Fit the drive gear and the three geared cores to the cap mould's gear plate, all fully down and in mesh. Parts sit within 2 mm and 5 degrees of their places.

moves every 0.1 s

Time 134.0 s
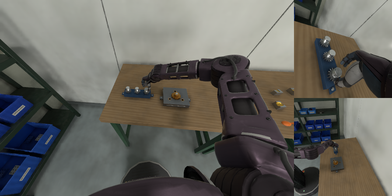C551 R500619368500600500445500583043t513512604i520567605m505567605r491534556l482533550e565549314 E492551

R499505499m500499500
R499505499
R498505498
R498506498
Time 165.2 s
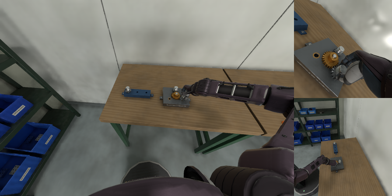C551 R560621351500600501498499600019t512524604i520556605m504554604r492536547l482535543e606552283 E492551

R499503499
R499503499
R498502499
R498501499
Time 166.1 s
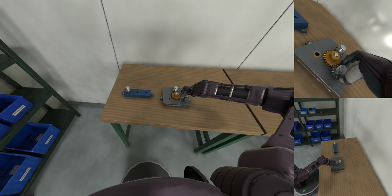C551 R560623351500600502498498600019t513524604i520556605m505554604r492536547l482535543e606553283 E492551

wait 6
R498500499
Rt503526490m499490496
R498501499
hold
R499502499
hold
hold
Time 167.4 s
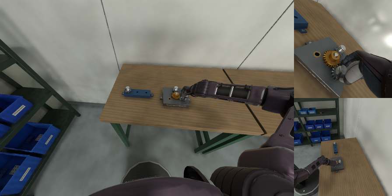C551 R560623351500600502498498600019t512523604i520555605m506554604r492536547l482535543e605553283 E492551

hold
hold
hold
hold
R499499500
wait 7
Rt504524491i498486495
Rt502511497i499494498m500495498
Rt500499500i500501500m500501500
Rt500498500i500503500m500503500
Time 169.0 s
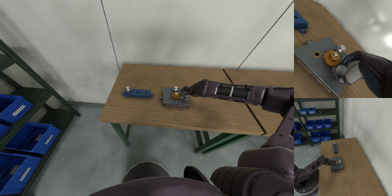C551 R560623351500600501498499600021t513522604i520556605m506555604r492536547l482535543e605553283 E492551

Rt500496500i500504500m500505500
Rt500490500i500511500m500511500r500499502l500499502
Rt500490500i500508500m500509501r500499503l500499505
Rt500494500l500499504
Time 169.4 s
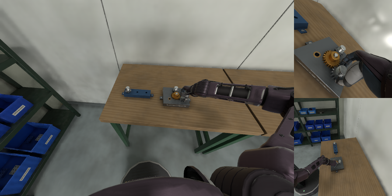C551 R560623351500600501498499600039t512514604i520565605m506565604r492535549l482534545e605553283 E492551

Ri500501500r500499505
Rl500500501
Rr500499504l500500501
Rl500500501
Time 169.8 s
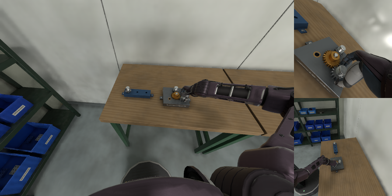C551 R560623351500600501498499600042t512512604i520566605m506566605r492534554l482533548e605553283 E492551

Rl500500501
Rr500500501l501499502
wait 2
R499500499
R498499498
R498496498
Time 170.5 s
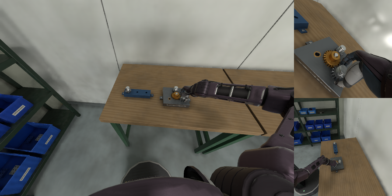C551 R560623351500600501498499600042t512512604i520566605m506566605r492533556l482532550e606553283 E492551

R499492499
R500488500
R499485500
R494484501
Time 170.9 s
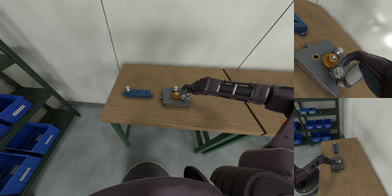C551 R560618351500600501498499600042t512512604i520566605m506566605r492533556l482532550e606551282 E492551

R489486501500499500500
R484487502500498500500
R481489503500497500500
R477491505500497499500
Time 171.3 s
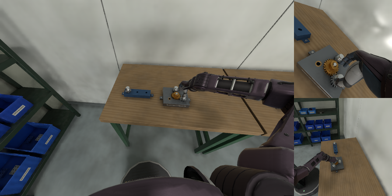C551 R554614352500600501495499600042t512512604i520566605m506566605r492533556l482532550e605550285 E492551

R474494506499497500500
R471495506499497500500
R469496505500496500500e484494519
R465496505500496500500e481493521
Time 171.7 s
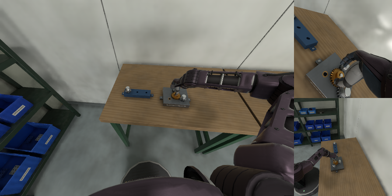C551 R542612354500600501490499599042t512512604i520566605m506566605r492533556l482532550e599548292 E492551

R463496506500496500500e477495523
R461497508500496500500e477497522
R461498508500495500500e473498523
R460498508500495500500
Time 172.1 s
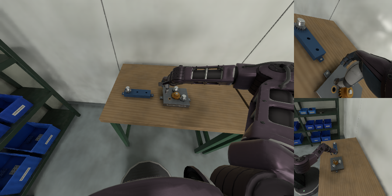C551 R527611358500600500484500599042t512512604i520566605m506566605r492533556l482532550e589546301 E492551

R458498508501495500500
R458500508501495500500
R458500508500495500500
R458501508500495500500e466498517
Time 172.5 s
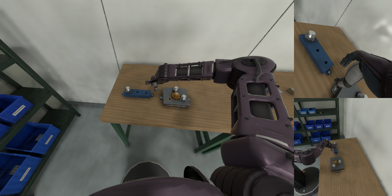C551 R510611361500600500477500597042t512512604i520566605m506566605r492533556l482532550e576547310 E492551

R457501508500496500500
R458501508501496500500
R459501507500495500500
R461502507500495500500
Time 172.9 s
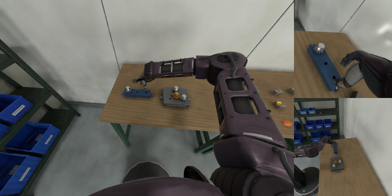C551 R493612365500600500471501596042t512512604i520566605m506566605r492533556l482532550e562547315 E492551

R463502507500496500500
R464502506501496501500
R465503505501496500500e470504504
R468503504501497500500e470502503
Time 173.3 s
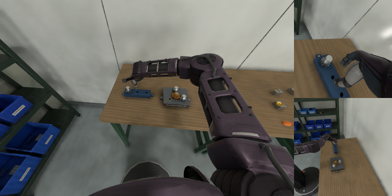C551 R479613367500600500465500594042t512512604i520566605m506566605r492533556l482532550e549550318 E492551

R472504504500497500500
R476507504500497500500
R479507505501497500500
R483506503
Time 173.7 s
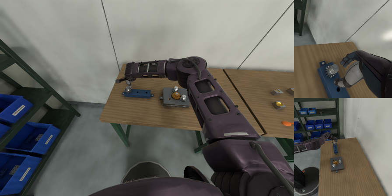C551 R470616369500600500462500592042t512512604i520566605m506566605r492533556l482532550e538552318 E492551

R486505501500499500500
R490504501500499500500
R493503501
hold
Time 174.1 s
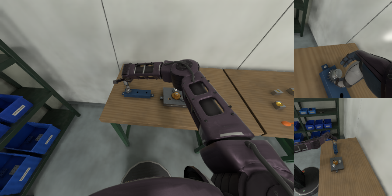C551 R467618370500600500461501592042t512512604i520566605m506566605r492533556l482532550e534555318 E492551

hold
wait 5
R500500499
R500501499
R501503499
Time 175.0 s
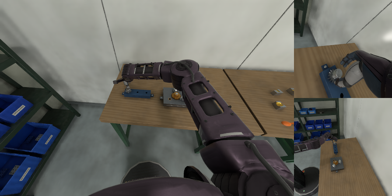C551 R467618370500600500461500592042t512512604i520566605m506566605r492533556l482532550e534555318 E492551

R501505499
R501506499
R501505499500499501500
R500505499
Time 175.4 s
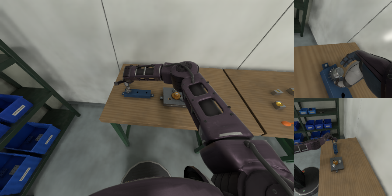C551 R467620370500600500460500592042t512512604i520566605m506566605r492533556l482532550e534556318 E492551

R500505499
R499506499
R499505499
R499504499501500500500
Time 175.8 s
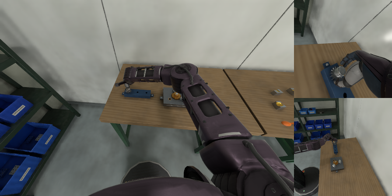C551 R467623370499600500460500592042t512512604i520566605m506566605r492533556l482532550e534558318 E492551

hold
hold
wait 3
R500500498t500502500m500499500
Rt501508499i500496500m500496499r500500499
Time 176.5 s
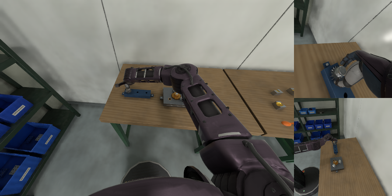C551 R467623370499600500460499592041t513513604i520566605m506566605r492533556l482532550e534558318 E492551

Rt500511500i500490500m500490500r500501500
R500500499t500511500i500488500m500489500
hold
Rt501508498i499498499m500498499r500500499l500500499
Rt502518494i499494498m499495497r500500497l500500498
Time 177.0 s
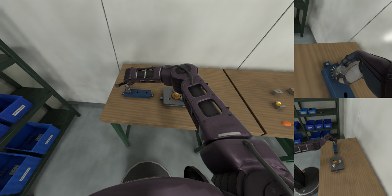C551 R468623370499600500460499592022t513522605i520556605m506556605r492534555l482532550e535558318 E492551

Rt503526489i498490496m499491495
Rt502524491l501500498
Rt503526490i498485495m500488495r500500498l501501498
Rt502525490r500500498
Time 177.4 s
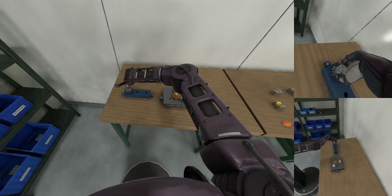C551 R468624370499600500460500592019t513524604i520557605m505556604r492534552l483533547e534559318 E492551

Rm500488496r500500498l500500498
Rr500500498l500500498
hold
Ri498486496r499500498l500501498
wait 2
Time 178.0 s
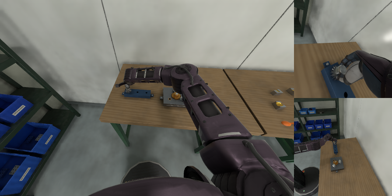C551 R468623370499600500460499592019t513524604i520556605m505555604r492534549l482534544e534559318 E492551

R499498499r500501499l500501499
R499497499
R500496499
R500494499
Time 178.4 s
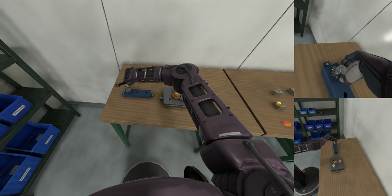C551 R468623370499600500460500592019t512524604i520556605m505555605r492535548l482535543e535558318 E492551

R500492499r500501499
R499491499
R499489499
R499489499
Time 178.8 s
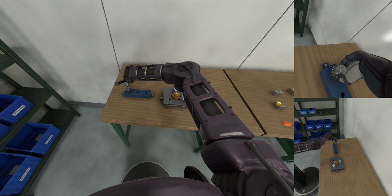C551 R468619370499600500460499592019t512524604i520556605m505555605r492536547l482535543e535556318 E492551

R500489499
R500488499
R499488499e500489501
R500488499e501490500
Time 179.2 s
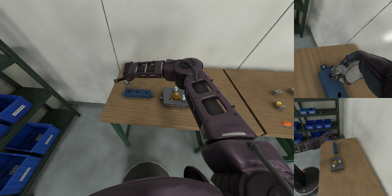C551 R468615370499600500460499592019t512524604i520556605m505555605r492536547l482535543e536553318 E492551

R505489497
R512490496500501500500
R517492495500502500500
R518492494500502500500
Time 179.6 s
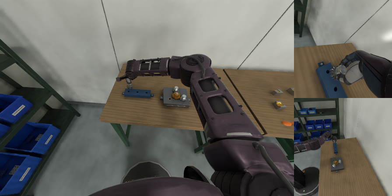C551 R473612369499600501462499592019t512524604i520556605m505555605r492536547l482535543e541550318 E492551

R520493493500502500500
R524496493500502499500
R527497493500502499500
R529497493499503500500e526492496
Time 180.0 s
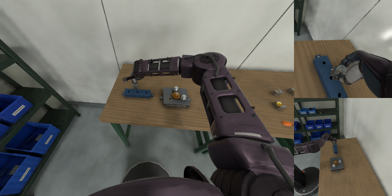C551 R483610367500600501464499593019t512524604i520556605m505555605r492536547l482535543e550548318 E492551

R531497492500503500500
R532498491500503500500
R534498490
R534498490500503500500
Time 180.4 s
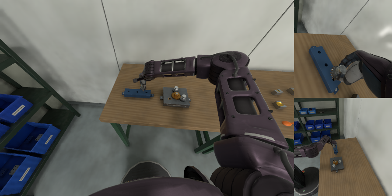C551 R497610364499600501468499595019t512524604i520556605m505555605r492536547l482535543e563546315 E492551

R535498489500503499500
R535498490499503499500e531497487
R535498490499503500500e529495486
R535498490500503500500
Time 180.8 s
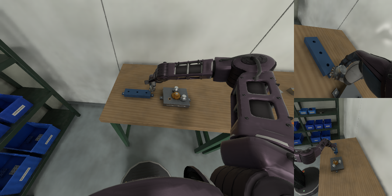C551 R511609360499600500472499596019t512524604i520556605m505555605r492536547l482535543e575545310 E492551

R534499490500503500500
R533500490500503499500
R531502490
R529502490500502500500
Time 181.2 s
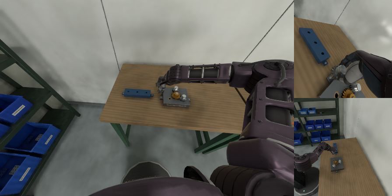C551 R524610357500600501475499597019t512524604i520556605m505555605r492536547l482535543e586546303 E492551

R527502491500503500500
R526502491
R523504492500502499500e515500486
R520505494
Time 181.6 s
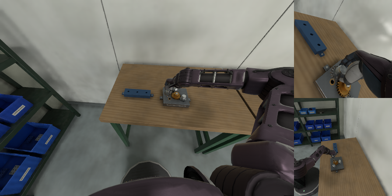C551 R535612354500600501479499598019t512524604i520556605m505555605r492536547l482535543e594547297 E492551

R515506496500502500500
R510506497
R506505498
R504503499i498485495
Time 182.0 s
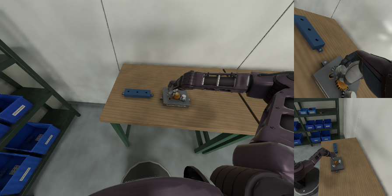C551 R539615353500600501480499598019t512524604i520556605m505555605r492536547l482535543e597548294 E492551

hold
R500500499
hold
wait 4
R499499499500501500500
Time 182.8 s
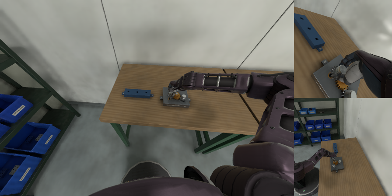C551 R539615353500600501480499598019t512524604i520556605m505555605r492536547l482535543e597549293 E492551

R498499498500502500500
R498500498500503500500
R497500498500503500500
R498500499500503500500
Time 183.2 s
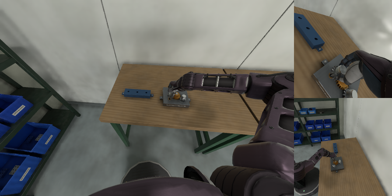C551 R539616353500600500483500599019t512524604i520556605m505555605r492536547l482535543e597549294 E492551

R498500499
R499500499
R499501498
R499501499
